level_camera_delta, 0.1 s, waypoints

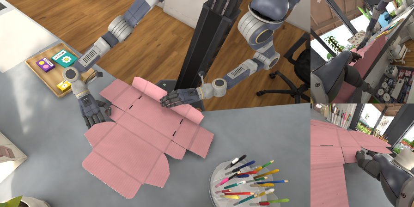R -152 806 375, 36 90 -24, 38 -38 -84, 46, tips 59 85 72, 25 136 104, 4 156 99, -16 136 107, -38 119 90. L 164 775 471, -56 82 -12, 80 57 19, 96, tips 15 12 123, 21 -105 124, 4 -106 125, -12 -106 121, -28 -101 104. Base. Camera 1554, 10 86 51, 99 -11 0

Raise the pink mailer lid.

R499501500500500500504t503494501i501502500m501496504r500499499 L500500500500500499500t500499501i500500501m500500500r500500500l500497499 B500500500
